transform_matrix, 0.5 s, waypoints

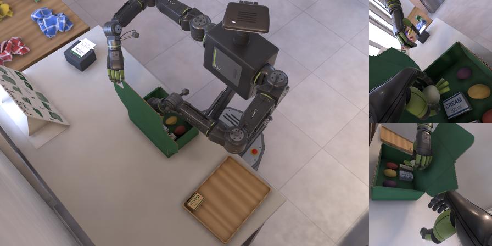R 414 -371 953, 5 6 -100, 62 78 8, 51, tips 15 14 124, 21 80 125, 4 80 125, -13 81 122, -28 82 110. L 436 -113 921, 17 1 -99, -6 100 0, 42, tips 15 -16 125, 21 -72 125, 3 -76 125, -13 -70 121, -28 -70 109. Base. Camera 1019 652 2506, -36 -35 -87, -72 70 1
right matrix: -0.781 0.623 0.055 0.414 0.625 0.778 0.064 -0.371 -0.003 0.084 -0.996 0.953; gripper: 0.051; thumb: 0.015 0.014 0.124; index: 0.021 0.080 0.125; middle: 0.004 0.080 0.125; ring: -0.013 0.081 0.122; little: -0.028 0.082 0.110
left matrix: -0.984 -0.057 0.169 0.436 -0.056 0.998 0.014 -0.113 -0.169 0.005 -0.986 0.921; gripper: 0.042; thumb: 0.015 -0.016 0.125; index: 0.021 -0.072 0.125; middle: 0.003 -0.076 0.125; ring: -0.013 -0.070 0.121; little: -0.028 -0.070 0.109
base: 0.000 0.000 0.000

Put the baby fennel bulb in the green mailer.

right matrix: -0.781 0.622 0.055 0.413 0.625 0.778 0.062 -0.371 -0.004 0.083 -0.997 0.952; index: 0.021 0.079 0.125; middle: 0.004 0.079 0.125
left matrix: -0.984 0.032 0.173 0.441 0.031 0.999 -0.007 -0.168 -0.173 -0.001 -0.985 0.857; gripper: 0.028; thumb: 0.014 -0.034 0.122; index: 0.020 -0.063 0.123; middle: 0.004 -0.069 0.123; ring: -0.012 -0.067 0.121; little: -0.028 -0.071 0.109
